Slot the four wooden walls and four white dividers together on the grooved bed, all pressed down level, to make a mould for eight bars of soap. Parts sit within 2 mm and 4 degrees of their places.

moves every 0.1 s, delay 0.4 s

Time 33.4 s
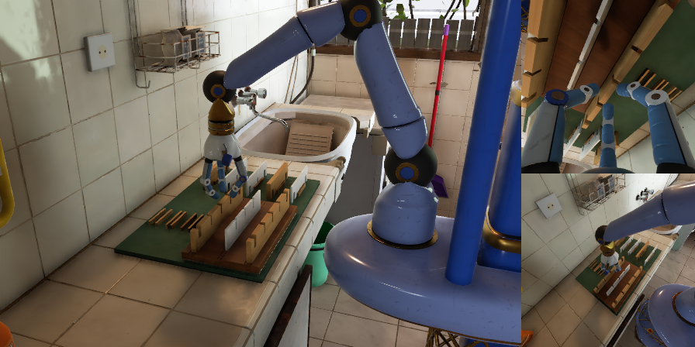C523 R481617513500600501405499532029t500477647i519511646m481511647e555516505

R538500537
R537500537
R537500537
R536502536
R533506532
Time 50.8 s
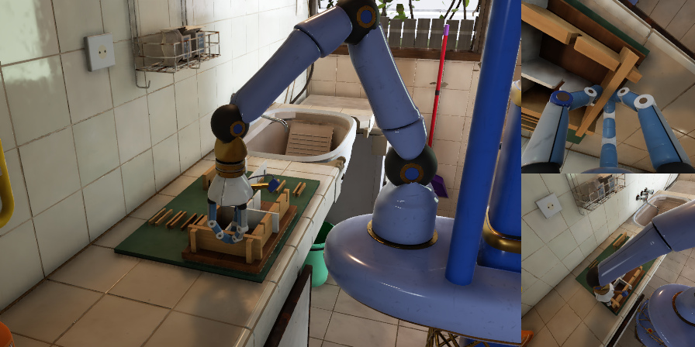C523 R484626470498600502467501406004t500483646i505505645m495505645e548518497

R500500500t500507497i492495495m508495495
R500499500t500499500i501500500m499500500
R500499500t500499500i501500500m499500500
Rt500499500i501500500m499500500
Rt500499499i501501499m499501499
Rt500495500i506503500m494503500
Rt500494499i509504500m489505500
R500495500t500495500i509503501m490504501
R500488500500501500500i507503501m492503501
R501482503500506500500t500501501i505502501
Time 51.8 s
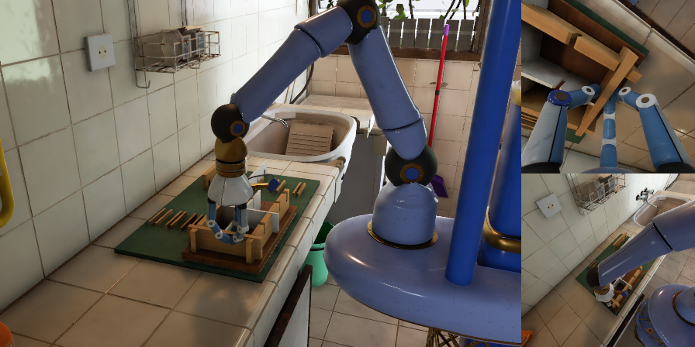C523 R484626470498600502467501406011t500480646i508507645m493507645e548518497

R501480508500513500500t500503501
R502483518500517500500
R503491531500519500500
R504498543500520500500
R504500549499520500500
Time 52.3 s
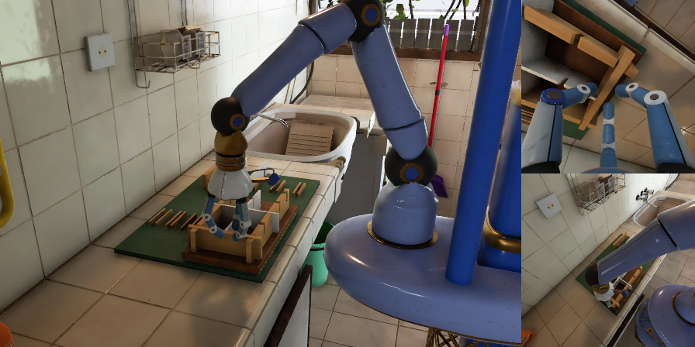C523 R485620471497600502462501408030t500475646i518511646m481512646e552516497

R505500551500519500500
R505499551500519499500
R505500551500519499500
R505500551500519500500
R506500552500519500500
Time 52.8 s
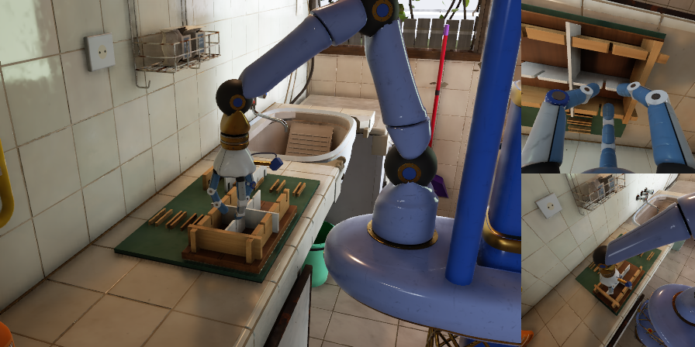C523 R486617491498600501432500427029t500477647i519512646m481512646e558514500

R505500552500519500500
R504500551500519500500
R505500551501520500500
R506500551501520500500
R505500551500519500500
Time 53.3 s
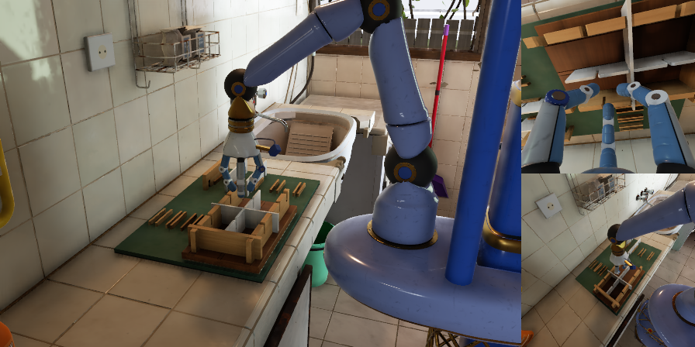C523 R489617518499600501411499455029t500477647i519512646m481512646e559514506

R504500551500519500500
R505502551500519500500
R505507546501519500500e492509522
R503514537501519500500
R502515526500519500500
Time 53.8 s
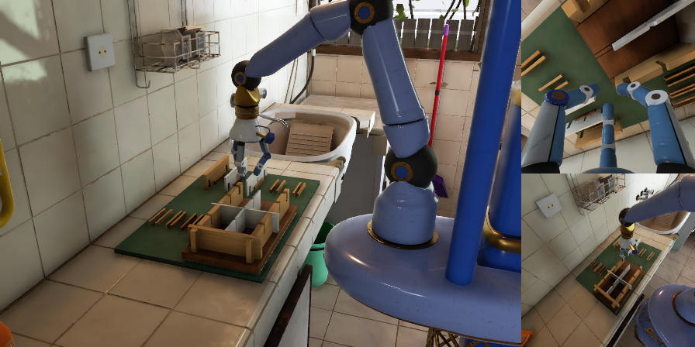C523 R491617546499600500401499489029t500477647i519512646m481512646e556517514

R501512515500517500500
R501507507501513500500
hold
hold
hold
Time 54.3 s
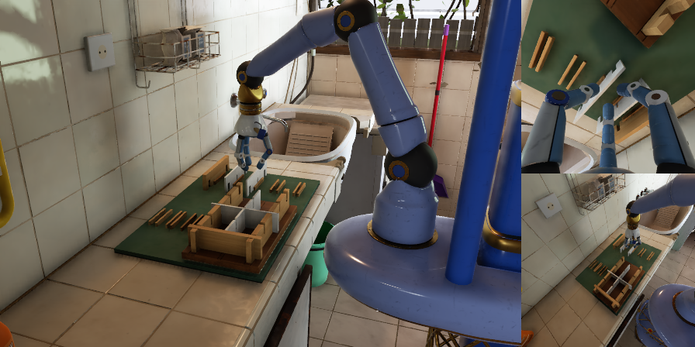C523 R493622566500600500403500524029t500477647i519512646m481512646e551522523

R500508500500500501500t500506500i496497500m504497500
R499516500
R500516500t500506500m504497500
R500510500t500506500i496498500m504497500
R501505499t500506500i496498500m504498500
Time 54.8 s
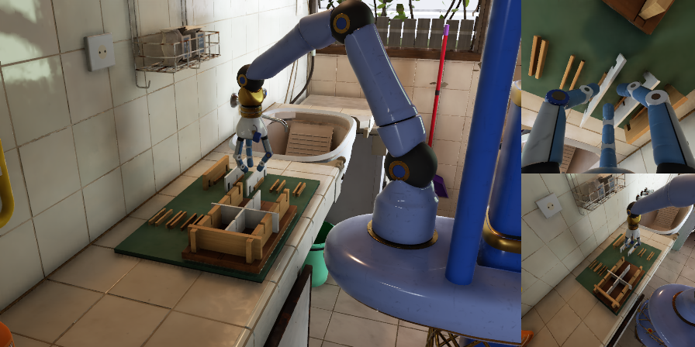C523 R493624567500600501405500532029t500477647i519512646m481512646e550522524

Rt500506500i496498500m504498500
Rt500506500i496497500m505498500
Rt500501500i496497500m505497500
Rt500500499i500500499m505496500
Ri501500499m505496499
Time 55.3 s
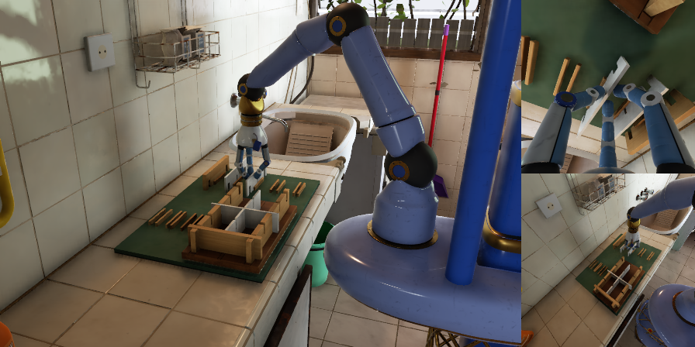C523 R493630567500600500405499532013t500488647i513508647m487508647e549523525

Rm506496499
Rt500508496i493495496m507495495
Rt500518490i480488488m519488486
Rt500527483i471483478m527482475
Rt500528481i473483477m527481473
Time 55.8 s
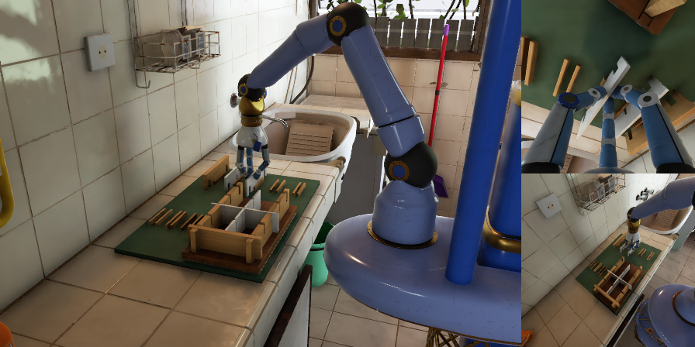C523 R493630567499600501405499532008t500487647i512507646m492506648e549523525

Rt500527482i473483476m526481474
R500497501
R500487501
R500474500500498500500m526480475
R500459498500493500500
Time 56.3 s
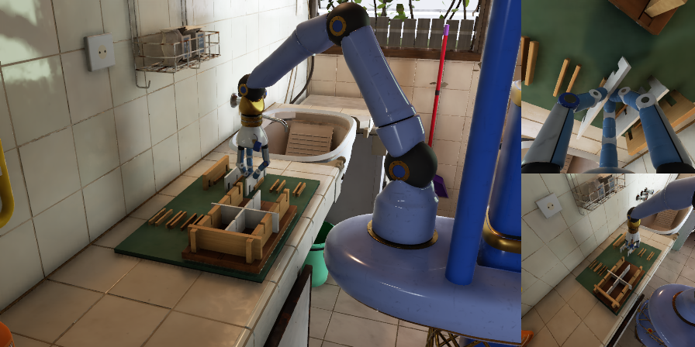C523 R493630567500600501405499532000t500490646i506505644m496505645e549523525

R500452495500486500500i474483477m528481473
R500460485500482500500
R500474473500481499500
R499487463500480499500
R499496457499480499500
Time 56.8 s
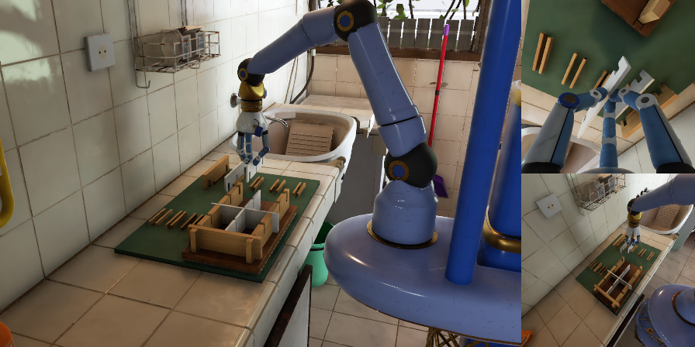C523 R493614566499600501403499522000t500490646i506505644m496505645e554519521

R500500455499480500500
R500500454500480500500
R500500453500480499500
R499500454499481499500
R499500455499481500500
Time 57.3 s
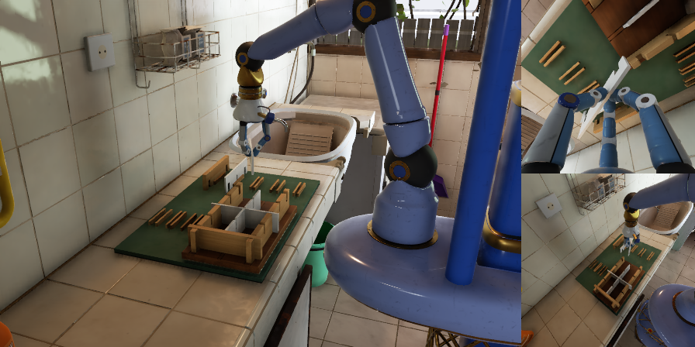C523 R493607547499600501401499486000t500490646i506505644m496505645e561514511

R500499455499480500500
R500499454500480500500
R499500455500480499500
R499500455499481499500
R499500455499481500500
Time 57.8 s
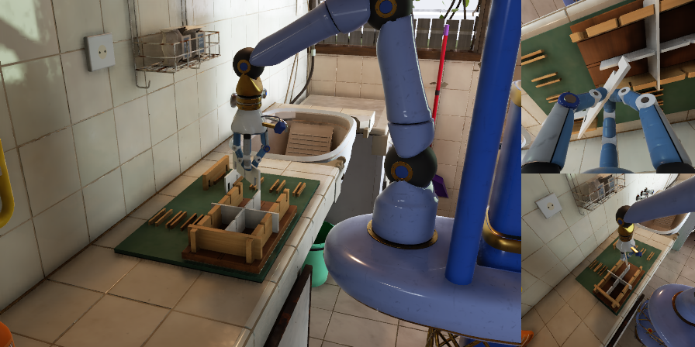C523 R493607522499600501412500452000t500490646i506505644m496505645e566512503

R500500455499480500500
R500501456499480500500
R499504463499480500500
R499506472500481500500
R500506482500482500500
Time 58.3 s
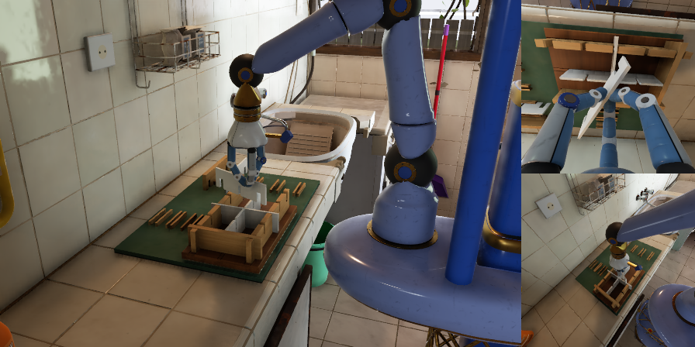C523 R493607498500600501436500424000t500490646i506505644m496505645e568511498

R500504491499484500500
R500502497499490500500
hold
hold
hold
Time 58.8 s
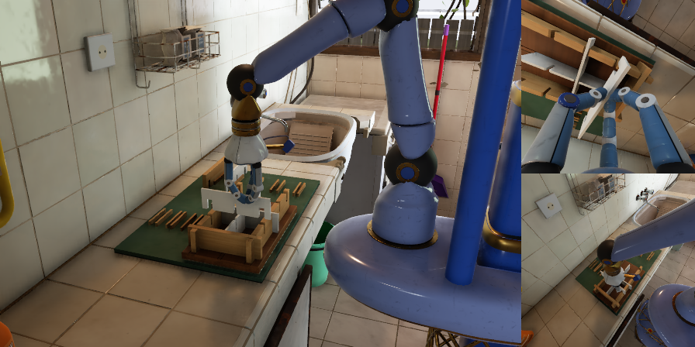C523 R493610484500600500465500406000t500490646i506505644m496505645e565512497

R500503501501501501500
R500506501502502501500
R500509501501502501500
R500511500
R500513500
R500515500
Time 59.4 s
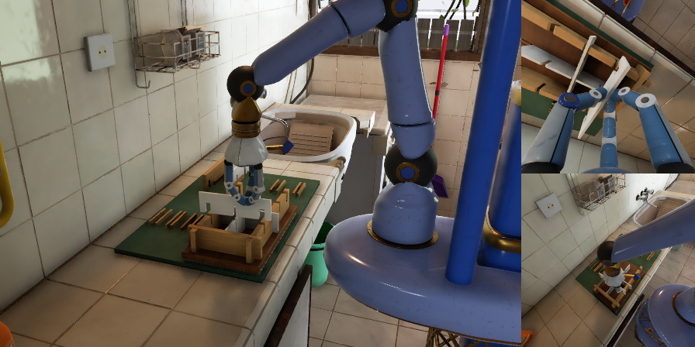C523 R493611484499600501467501406000t500490646i506505644m496505645e565512497

R500514500
R500512500
R500513500
R501516500501500501500
R500514500
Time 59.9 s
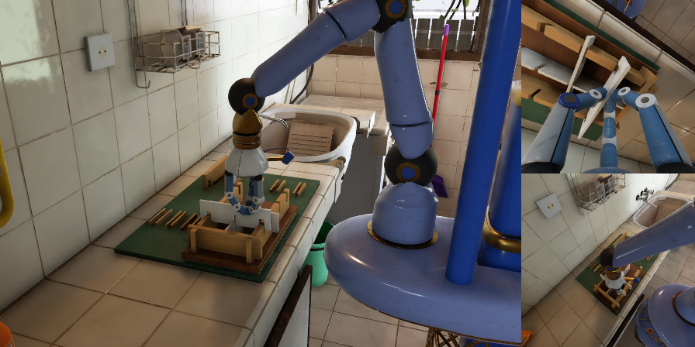C523 R493618484499600501466501406000t500490646i506505644m496505645e561513498

R500510500
R501505500
hold
hold
R500501500t500520488i479487484m522485481
